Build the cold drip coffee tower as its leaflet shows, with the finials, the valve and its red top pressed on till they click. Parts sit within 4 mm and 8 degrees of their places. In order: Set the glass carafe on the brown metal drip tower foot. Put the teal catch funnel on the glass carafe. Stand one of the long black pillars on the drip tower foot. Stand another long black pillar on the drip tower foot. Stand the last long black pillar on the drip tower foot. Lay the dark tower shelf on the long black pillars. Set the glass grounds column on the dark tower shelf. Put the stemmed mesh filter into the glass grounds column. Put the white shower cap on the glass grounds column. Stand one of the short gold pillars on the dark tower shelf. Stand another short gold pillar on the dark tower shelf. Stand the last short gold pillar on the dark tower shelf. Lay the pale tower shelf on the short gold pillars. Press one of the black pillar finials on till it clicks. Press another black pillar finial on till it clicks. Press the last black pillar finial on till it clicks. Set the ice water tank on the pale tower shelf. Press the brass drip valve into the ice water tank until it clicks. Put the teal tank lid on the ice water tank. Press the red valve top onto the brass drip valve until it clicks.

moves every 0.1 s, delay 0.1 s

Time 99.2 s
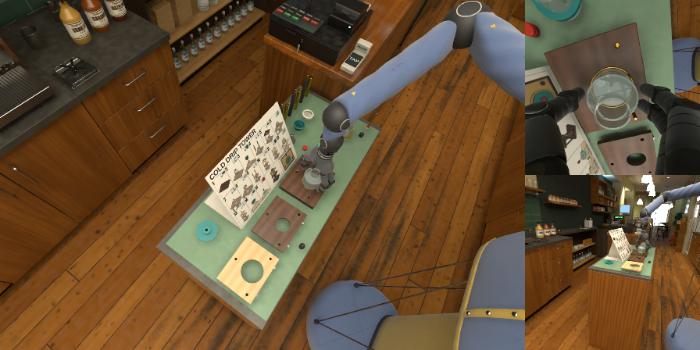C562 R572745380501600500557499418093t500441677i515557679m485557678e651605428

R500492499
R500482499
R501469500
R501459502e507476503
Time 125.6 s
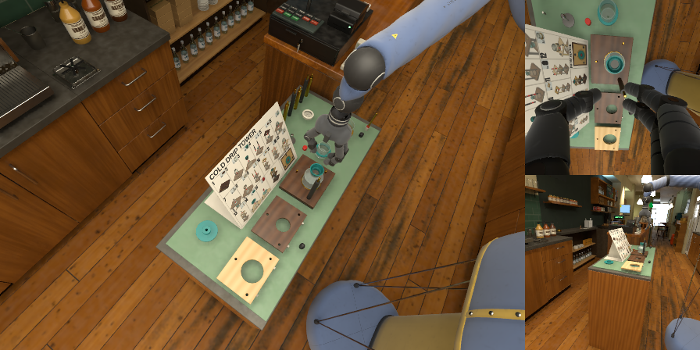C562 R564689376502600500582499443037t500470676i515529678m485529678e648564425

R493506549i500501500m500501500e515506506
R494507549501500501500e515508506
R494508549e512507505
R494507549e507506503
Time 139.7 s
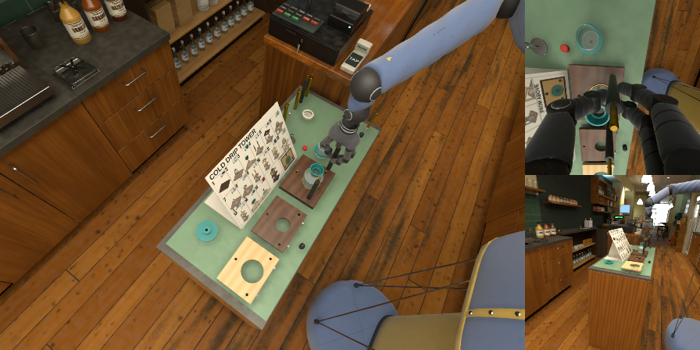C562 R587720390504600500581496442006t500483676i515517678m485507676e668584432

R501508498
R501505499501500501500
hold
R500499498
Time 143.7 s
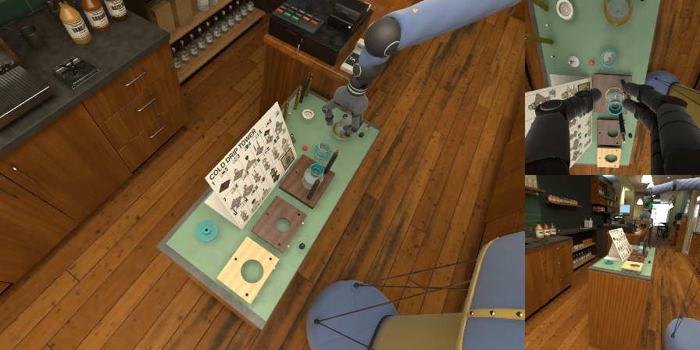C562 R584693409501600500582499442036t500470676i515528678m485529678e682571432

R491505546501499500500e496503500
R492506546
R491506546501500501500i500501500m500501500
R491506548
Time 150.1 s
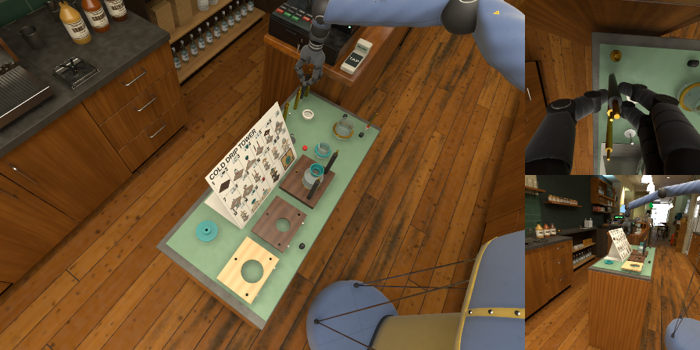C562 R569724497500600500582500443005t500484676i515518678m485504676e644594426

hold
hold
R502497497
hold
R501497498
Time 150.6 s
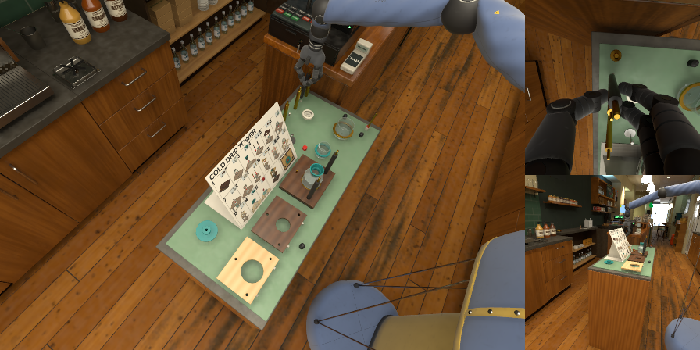C562 R569724497500600500582500443005t500484676i515518678m485504676e645593426

hold
hold
R501488497
R501477497
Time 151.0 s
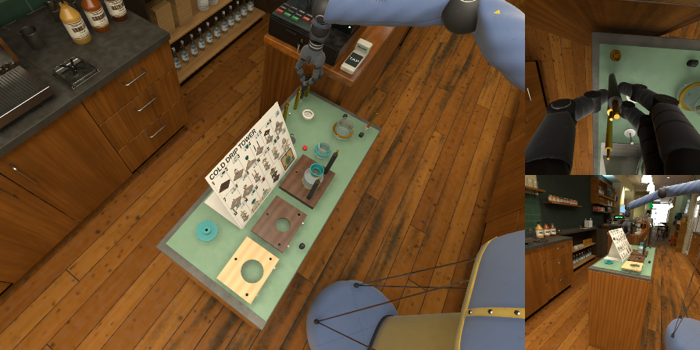C562 R569724497500600500582500443005t500484676i515518678m485504676e645593426

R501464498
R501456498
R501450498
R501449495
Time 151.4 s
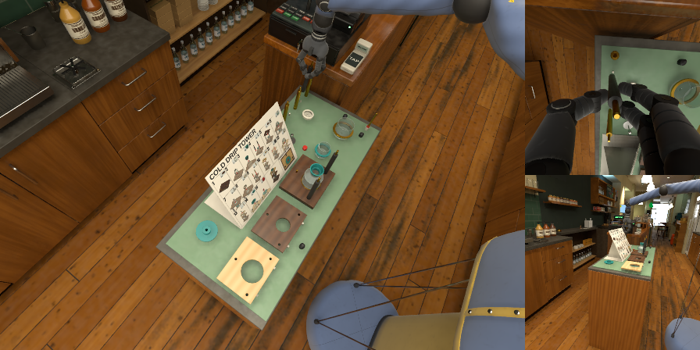C562 R569710497500600501582501443005t500484676i515518678m485504676e649585427

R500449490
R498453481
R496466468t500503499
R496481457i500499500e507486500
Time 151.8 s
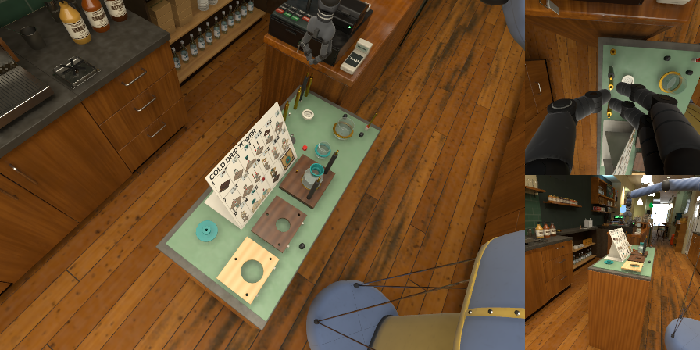C562 R569689493499600501582501443001t500486675i515514676m485504676e655572428

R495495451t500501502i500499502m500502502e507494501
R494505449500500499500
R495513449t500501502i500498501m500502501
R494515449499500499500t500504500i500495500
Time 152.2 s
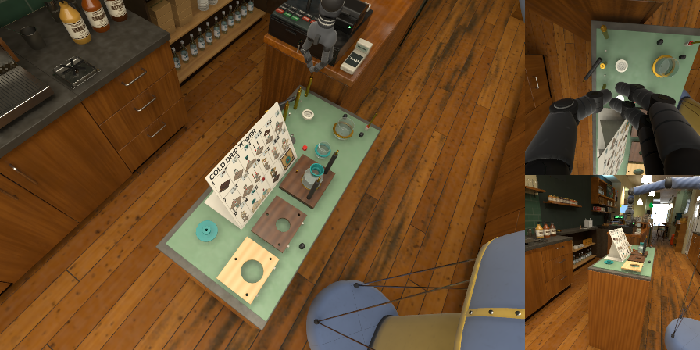C562 R566685473500600502582501443000t500488676i515514678m485506678e662568429

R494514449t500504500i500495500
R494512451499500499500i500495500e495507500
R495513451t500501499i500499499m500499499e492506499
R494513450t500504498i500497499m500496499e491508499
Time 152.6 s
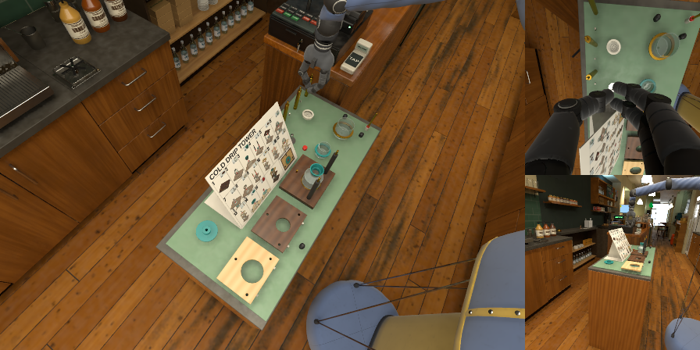C562 R563692452502600501582500443000t500491677i515509678m485507678e662570429

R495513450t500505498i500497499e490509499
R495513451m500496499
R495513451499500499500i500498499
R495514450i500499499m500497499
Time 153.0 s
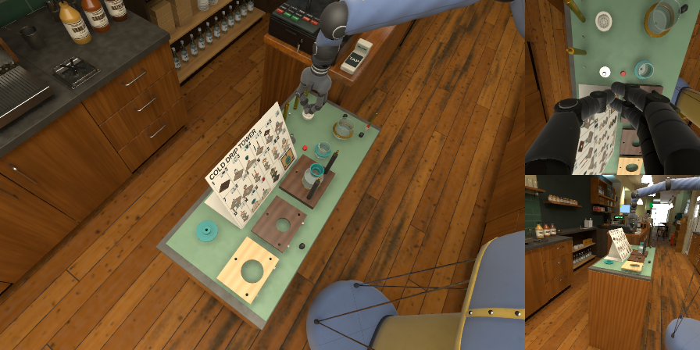C562 R560699430502600501582499443000t500493676i515507677m485505678e659572429

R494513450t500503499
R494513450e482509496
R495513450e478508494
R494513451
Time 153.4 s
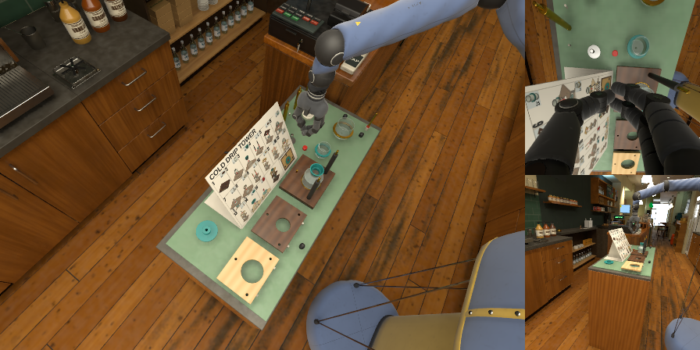C562 R557706409503600501582498443000t500493676i515507677m485506678e651576427

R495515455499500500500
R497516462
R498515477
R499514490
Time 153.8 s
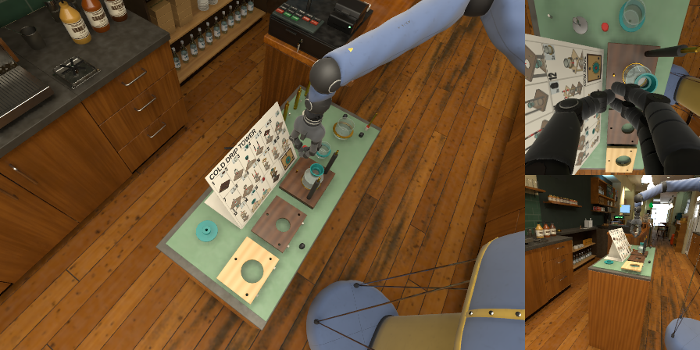C562 R554713389503600501582498442000t500493676i515507677m485506678e642581425

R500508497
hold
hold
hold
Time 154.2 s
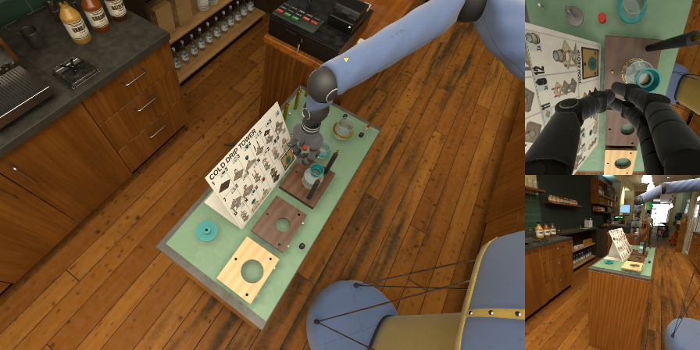C562 R553717387503600500582497443000t500493676i515507677m485506678e640584424

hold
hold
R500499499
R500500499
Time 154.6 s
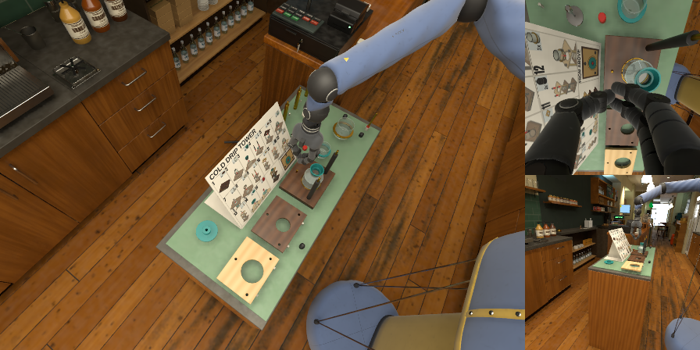C562 R553717387503600500582497443000t500493676i515507677m485506678e640584424

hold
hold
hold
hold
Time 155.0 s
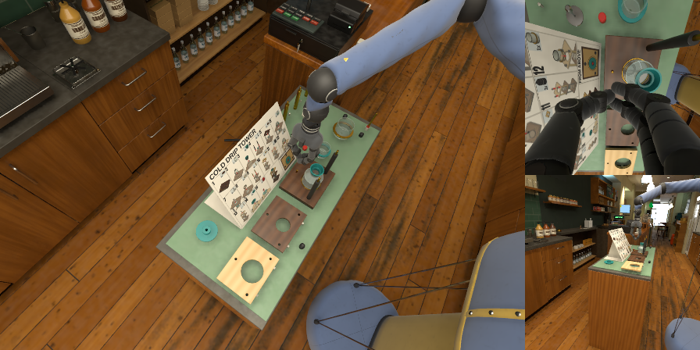C562 R553717387503600500582497443000t500493676i515507677m485506678e640584424

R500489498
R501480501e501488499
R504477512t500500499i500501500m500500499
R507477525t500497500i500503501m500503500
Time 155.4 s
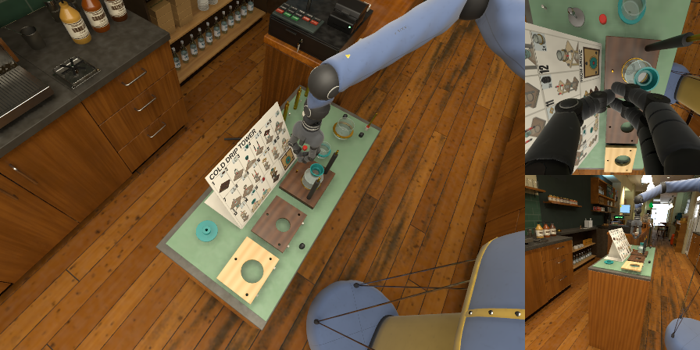C562 R553713388503600500582497443000t500493676i515507677m485506678e641581424

R510481536t500487501i500512501m500514500
R511484542t500494501i500504501m500506501
R511486544500500500500t500489500i500510500m500512500
R511486544500500501500t500497500i500503500m500504500e525492506
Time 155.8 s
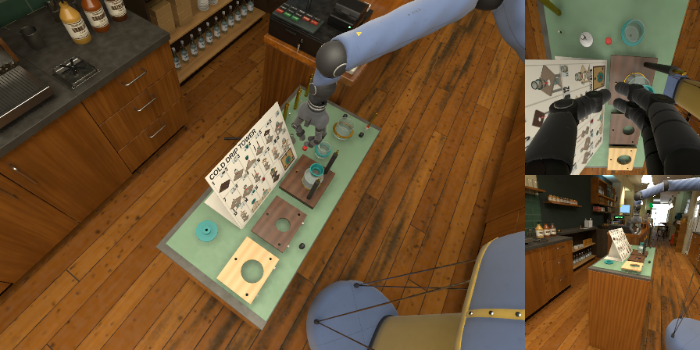C562 R558705403503600500582498443007t500484677i515514678m485514678e651577427

R511485544t500489500i500511500m500511500
R511485543t500496500i500504500m500503500
R511485543501500501500t500489500i500511500m500510500
R511486543t500497500i500503500m500503500
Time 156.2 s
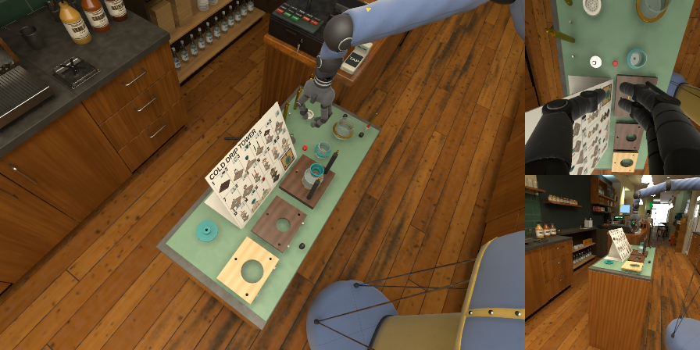C562 R563700423502600499582498443023t500476677i515522678m485522678e661573429

R511487539t500490500i500511500m500511500
R509488535t500497500i500504500m500504500e509496501
R507490526t500489500i500511500m500511500e504495500
R505493516501500500500t500485500i500515500m500515500
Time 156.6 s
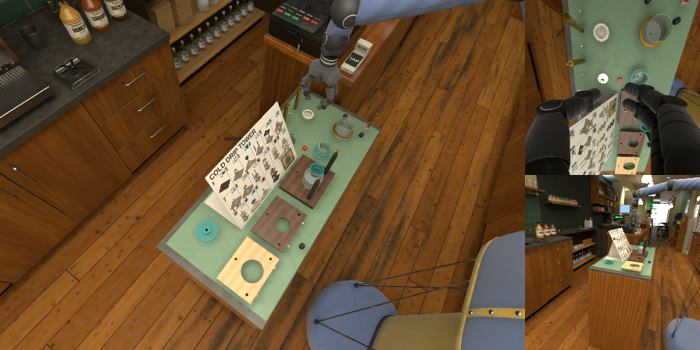C562 R568694441501600499582499443040t500468677i515530678m485530678e669572430

R503496507m500514500
R501497501
hold
hold
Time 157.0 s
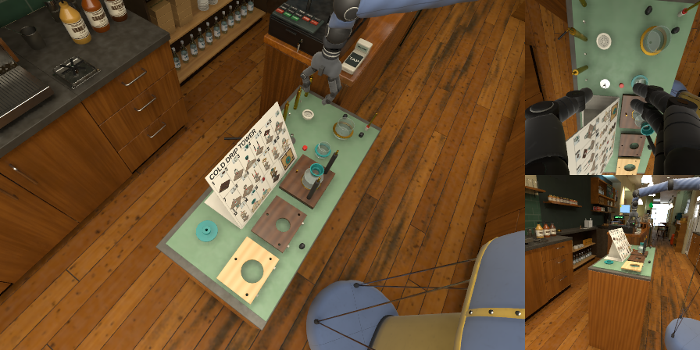C562 R569693446501600500582499443067t500454677i515544678m485544678e670570430

R502489497
R505478496
R509467493
R513460488
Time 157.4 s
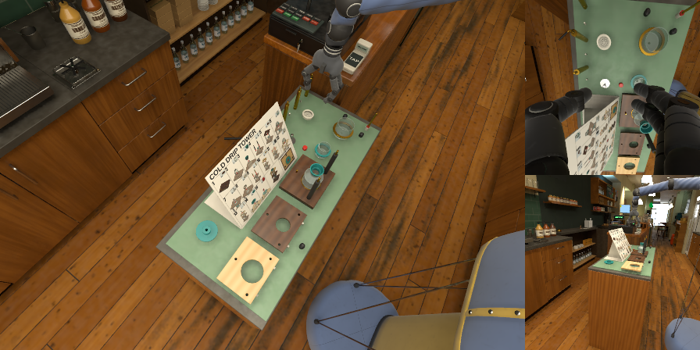C562 R570689446501600500582500443069t500453677i515545678m485545678e672569430

R516457480500501500500
R518461473e520486499
R519467466500501499500e519488499
R520472460499502499500e519490499
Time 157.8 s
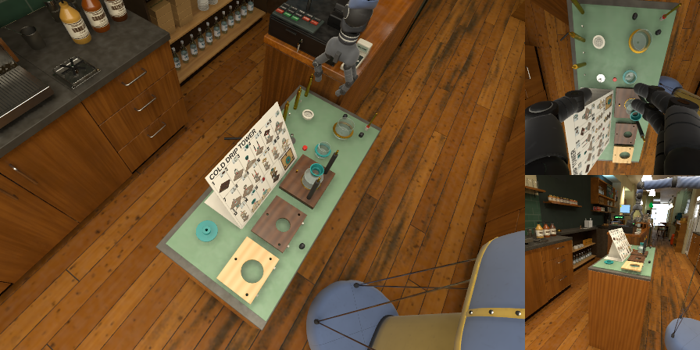C562 R576672438500600501582501442069t500453677i515545678m485545678e682562430

R521477459499503499500e519493499
R522478458499502499500e518494499
R522477457499502499500e517495499
R522477457499502499500e515493498
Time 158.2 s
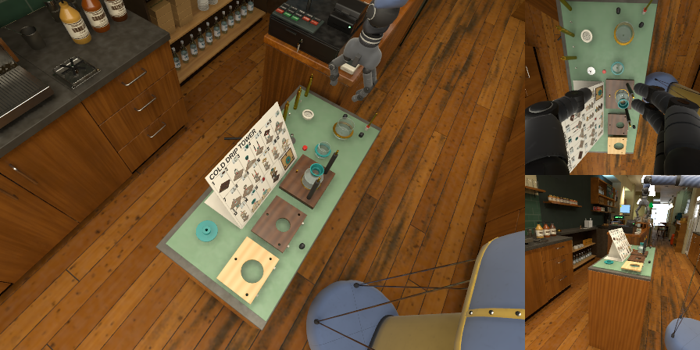C562 R585661421499600501580501440069t500453677i515545678m485545678e691558429

R522478456499502499500e514491497
R521478457499502499500e513486496
R520479460499502499500e512478493
R518482465499502499500e511472491
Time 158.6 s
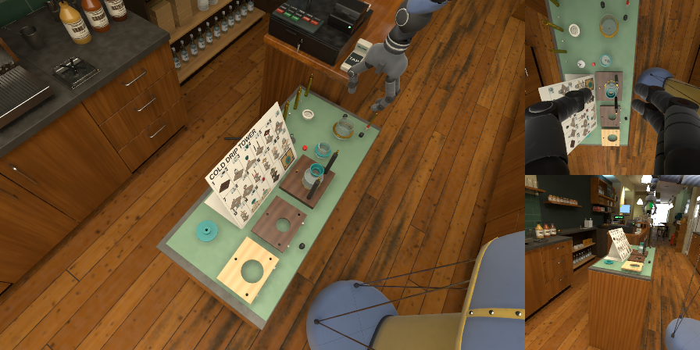C562 R594651402499600501578502437069t500453677i515545678m485545678e698552427

R514486472e509474491
R509490481e506479492
R505494489e505490496
hold
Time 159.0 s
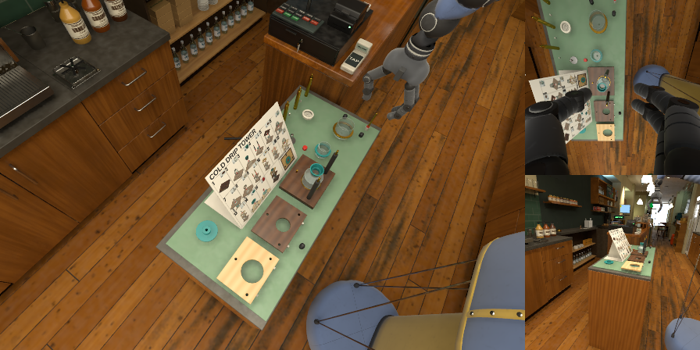C562 R600645390499600501577501436069t500453677i515545678m485545678e701540423

hold
hold
R500499497
R500502497e503507501
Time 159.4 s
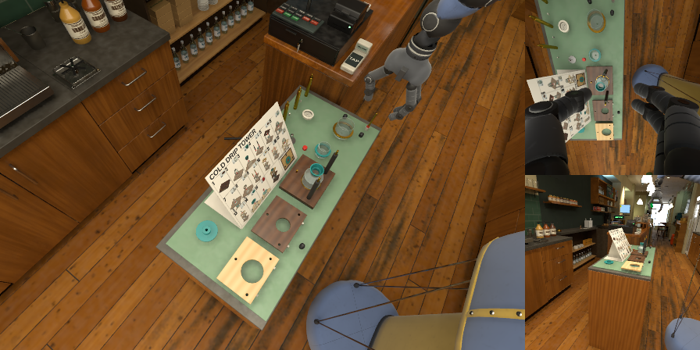C562 R601645390500600500577500436069t500453677i515545678m485545678e701539423

R500509498e503514501
R500516498e504521501
R500521499e503525501
R501526499e502528502
